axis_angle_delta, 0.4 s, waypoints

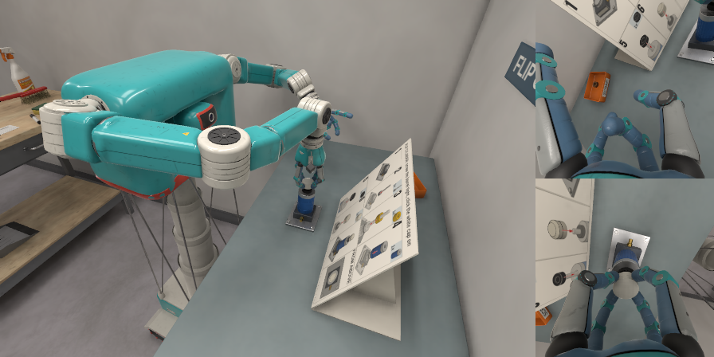R 426 82 996, 1 1 -100, -90 44 -1, 27, tips 0 -20 123, 22 0 123, 0 21 122, -19 0 123. L 427 312 1046, 71 -26 -66, -33 -94 2, 36, tips 0 25 123, 98 0 106, 0 -25 124, 17 0 79. Base. Camera 611 -556 1481, -36 73 -58, 90 44 0

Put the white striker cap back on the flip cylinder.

right position: -0.1 0.0 0.2; rotation: -0.29 0.96 0.00 0.2; gripper: 1.3; thumb: 0.0 1.7 -0.9; index: -2.6 0.1 -1.5; middle: 0.2 -2.5 -1.3; ring: 2.4 0.1 -1.3
left position: 0.0 0.0 0.0; gripper: 3.7; thumb: 0.0 0.0 0.0; index: 0.0 0.0 0.0; middle: 0.0 -0.1 0.1; ring: 0.0 0.0 0.1
base: 0.0 0.0 0.0
